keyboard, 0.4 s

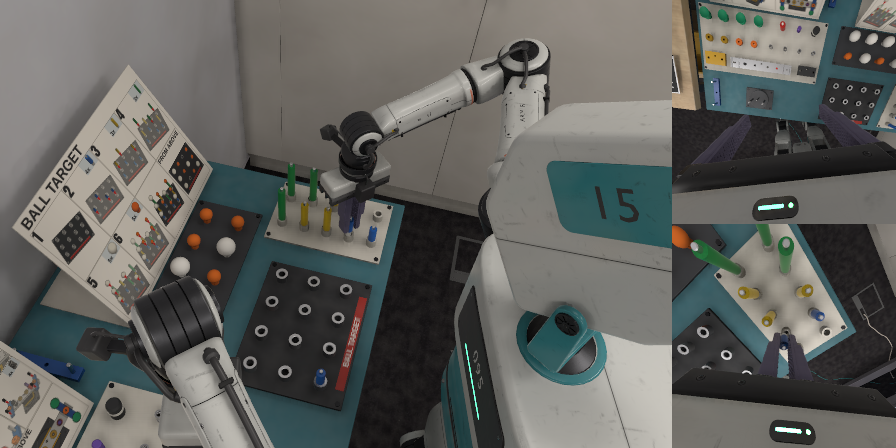R 88 1034 784, 0 100 0, 86 0 51, 14. L -104 733 251, 0 100 0, -4 0 100, 128. Camera 1949, 5 80 60, 100 -6 0

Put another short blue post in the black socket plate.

R> a28 r26 s67 x14
